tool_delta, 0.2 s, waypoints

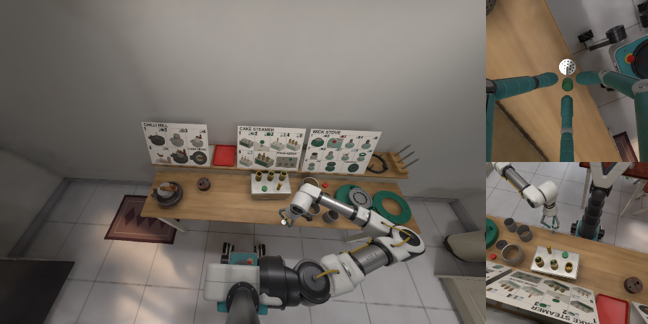R 256 1004 234, 0 100 0, -86 0 -51, 26, tips 0 -19 200, 17 9 200, -16 9 200. Base. Camera 1093, 0 84 54, 100 1 0

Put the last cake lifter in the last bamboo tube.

R500500504500500500501t500500500i500500500m500500500 B500500500
